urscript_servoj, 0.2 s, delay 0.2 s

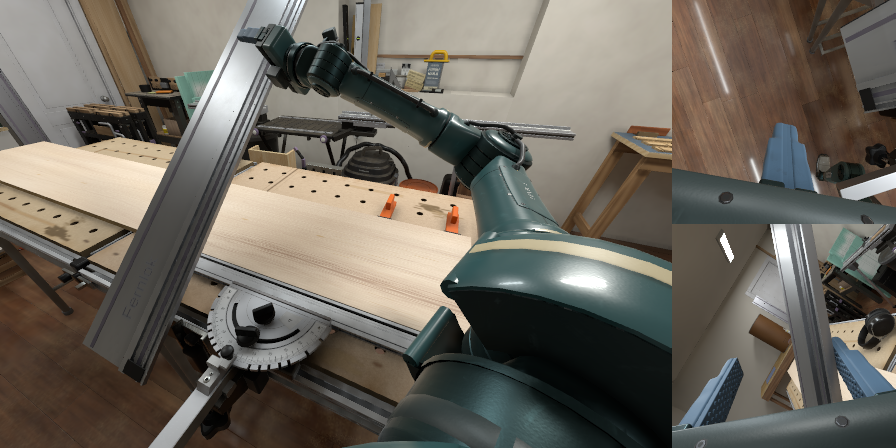R joints 96 67 -72 94 34 -33 -81, 647 -395 420, 100 0 8, 6 -69 -72, 84. L joints 116 54 -101 120 -88 85 56, 437 205 166, 31 1 -95, -16 -98 -7, 0. Torso joints 388. Base. Head -45 35. Camera 93 -63 433, 58 -58 -57, -71 -71 0
servoj([1.6702, 1.1695, -1.2496, 1.6432, 0.5939, -0.5764, -1.4103]) # right
rq_move(60) # right
servoj([2.0317, 0.9398, -1.7544, 2.1006, -1.5337, 1.4834, 0.9758]) # left
rq_move(255) # left
set_torso([0.388])
set_base([0.000, 0.000, 0.0000])
set_head([-0.7836, 0.6112])

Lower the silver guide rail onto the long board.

servoj([1.5339, 1.1806, -1.2553, 1.5247, 0.5012, -0.5233, -1.2083]) # right
rq_move(32) # right
servoj([2.0316, 0.9456, -1.7549, 2.1058, -1.5352, 1.4823, 0.9756]) # left
